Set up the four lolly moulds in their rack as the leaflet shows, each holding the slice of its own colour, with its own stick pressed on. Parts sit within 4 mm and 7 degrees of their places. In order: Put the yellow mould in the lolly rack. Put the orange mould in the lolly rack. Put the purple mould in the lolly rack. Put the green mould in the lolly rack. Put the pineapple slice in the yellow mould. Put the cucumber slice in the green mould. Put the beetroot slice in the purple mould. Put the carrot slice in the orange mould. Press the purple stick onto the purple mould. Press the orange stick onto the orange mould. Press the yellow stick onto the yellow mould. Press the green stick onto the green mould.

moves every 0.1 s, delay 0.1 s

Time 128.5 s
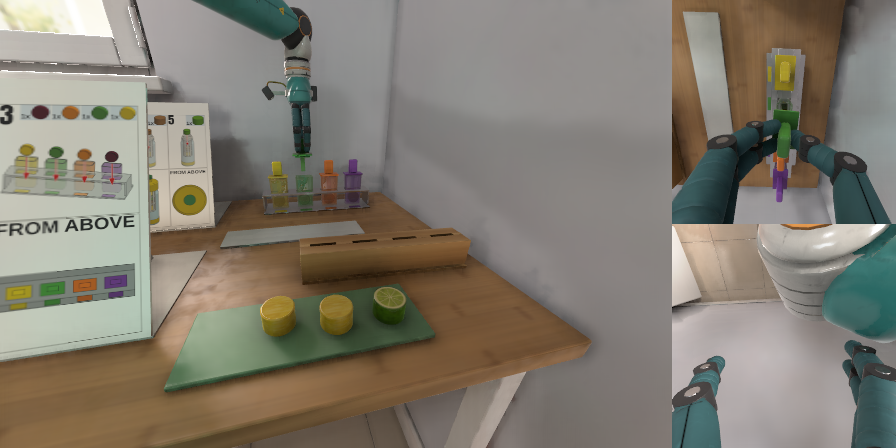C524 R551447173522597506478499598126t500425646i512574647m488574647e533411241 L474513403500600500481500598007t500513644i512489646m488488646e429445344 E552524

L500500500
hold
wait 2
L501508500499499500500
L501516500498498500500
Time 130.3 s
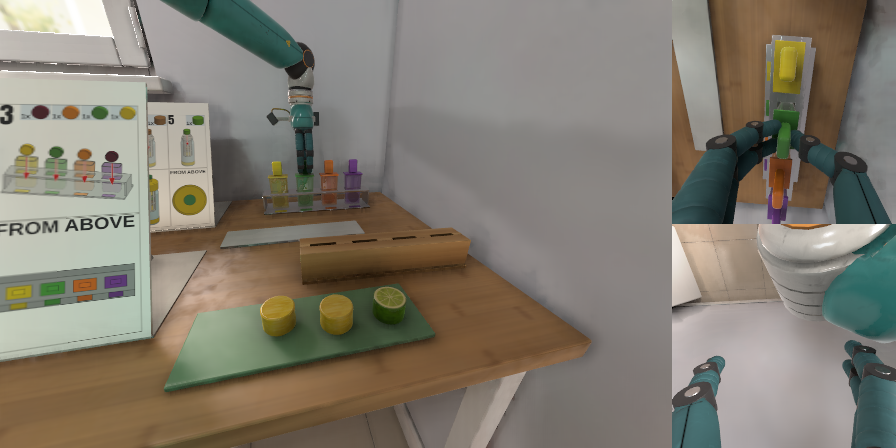C524 R551447173522597505478499598126t500425646i512574647m488574647e533411241 L475526402500600496478504598007t500512644i512489646m488488646e432449346 E552524

hold
hold
Lt500484493i500513495m500513495
L500501500
L499504498500500499500
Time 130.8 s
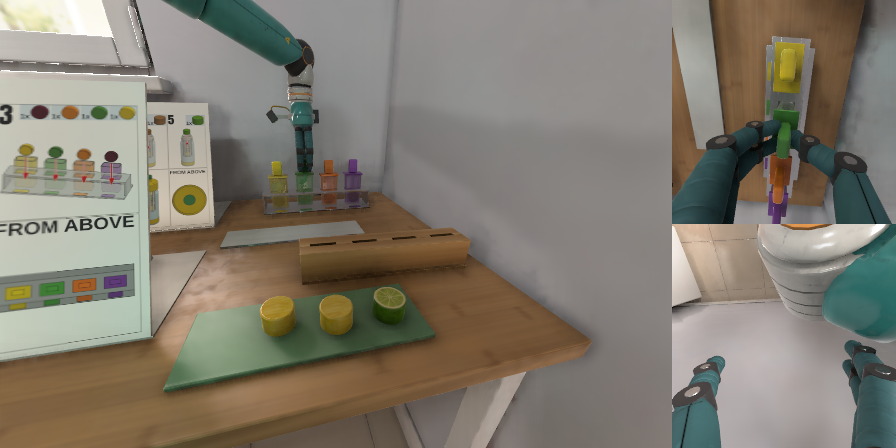C524 R551447173522597506478499598126t500425646i512574647m488574647e533411241 L475525402500600496479504598007t500512644i512489646m488488646e432449346 E552524

L499505498t500486493i500512495m500512495
L499503499501500499500t500487494i500511495m500511495
Lt500488495i500511496
Li500510496m500510496
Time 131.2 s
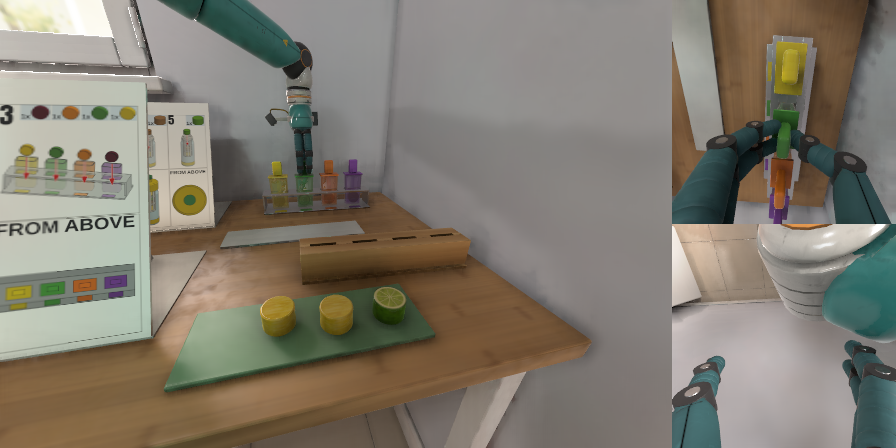C524 R551447172522597506478499598126t500425646i512574647m488574647e533411241 L475526402502600497479503598007t500512644i512489646m488488646e431449346 E552524

hold
Lt500493497i500506498m500506498
L500502500t500499500i500501500m500501500
Lt500501500i500499500m500499500
Lt500502500i500497500m500497500
L500498500t500503500i500496500m500496500
L501490500t500507500i500491500m500492500
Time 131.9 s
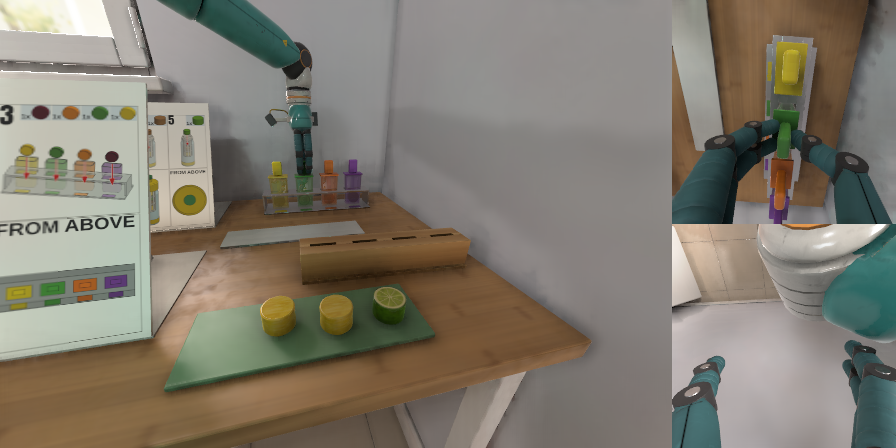C524 R551447173522597506478499598126t500425646i512574647m488574647e533411241 L475527402502600497479503598012t500515645i512487646m488486646e431449345 E552524

L500479500t500511500i500489500m500490500
L499470501
L491466503m500495500
L477465508
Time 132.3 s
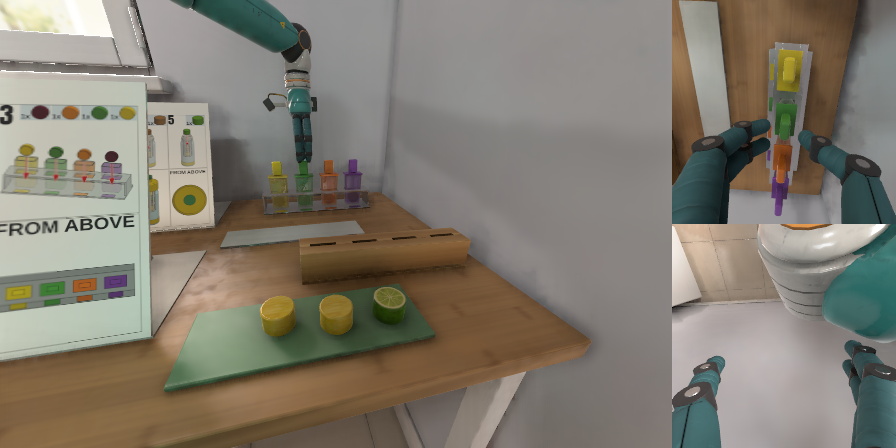C524 R551447172522597506478499598126t500425646i512574647m488574647e533411241 L474517402502600497479503598032t500525645i512476646m488477646e430447345 E552524

L466467511
L465473511t500500501
L471478509
L482484506
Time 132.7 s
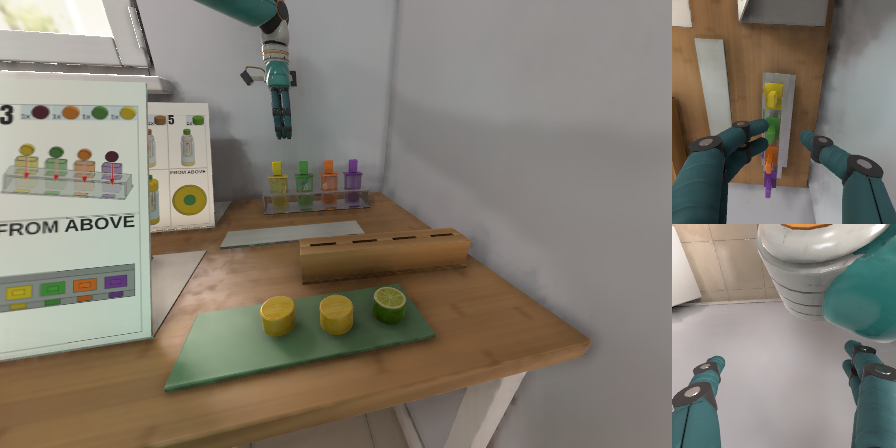C524 R551447172522597506478499598126t500425646i512574647m488574647e534411241 L461504406502600497479503598034t500526645i512475646m488475646e425445342 E552524

L491491503
L496496501
hold
hold
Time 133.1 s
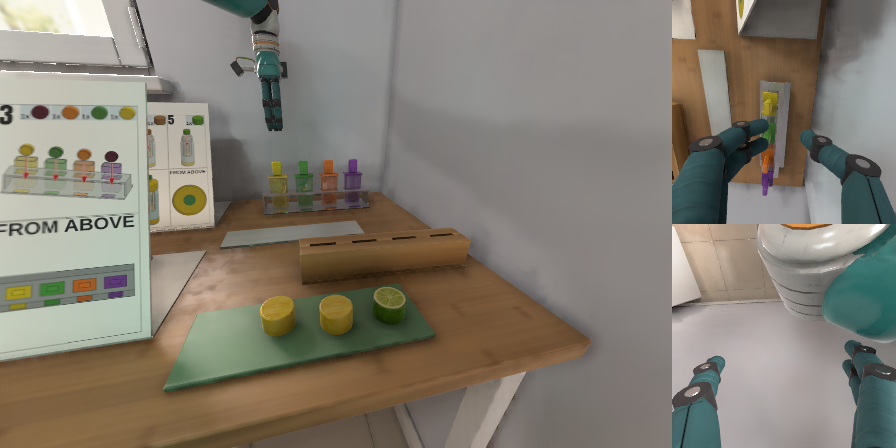C524 R551447173522597506478499598126t500425646i512574647m488574647e533411241 L457500407502600497479503598034t500526646i512475646m488475646e424444342 E552524

hold
L501501500
hold
hold
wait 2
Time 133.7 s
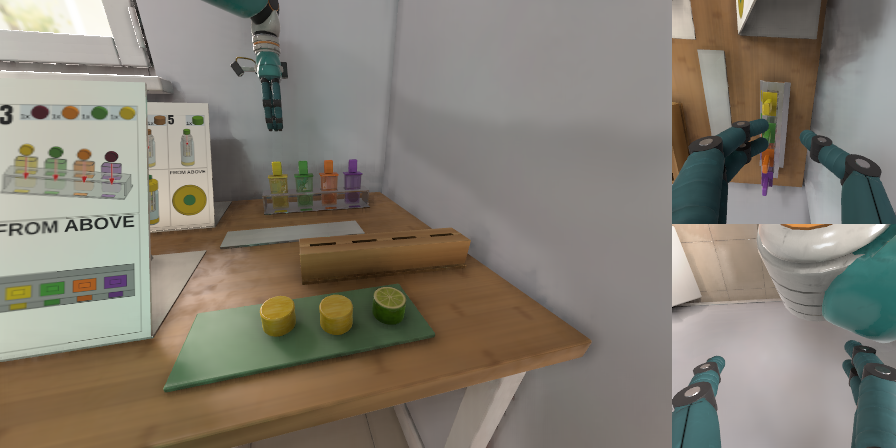C524 R551447173522597506478499598126t500425646i512574647m488574647e533411241 L457500407502600497479503598034t500526646i512475646m488475646e424444342 E552524

hold
hold
hold
hold
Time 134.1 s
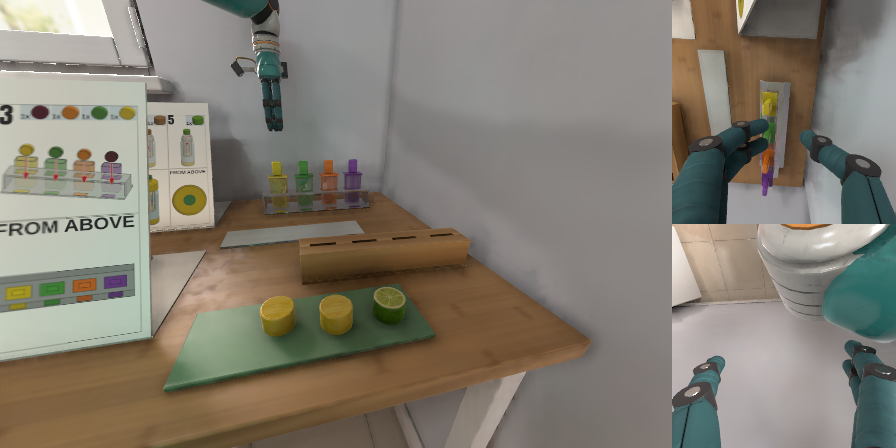C524 R551447173522597506478499598126t500425646i512574647m488574647e533411241 L457500407502600497479503598034t500526646i512475646m488475646e424444342 E552524

hold
hold
hold
hold
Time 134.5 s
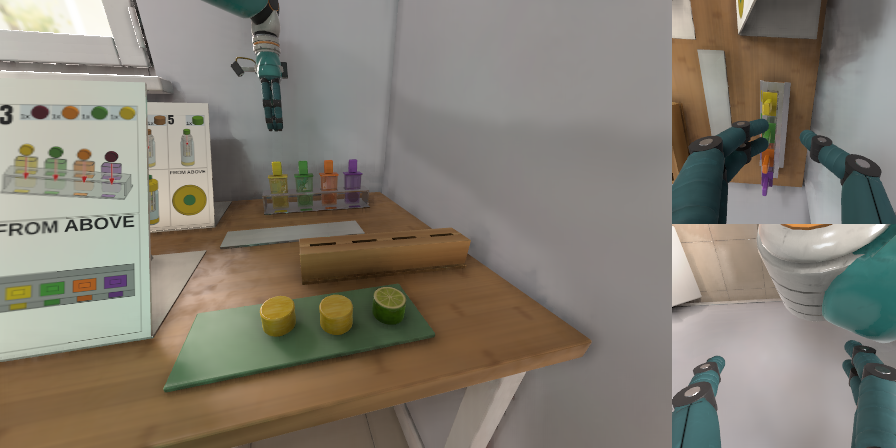C524 R551447173522597506478499598126t500425646i512574647m488574647e533411241 L457500407502600497479503598034t500526646i512475646m488475646e424444342 E552524

done
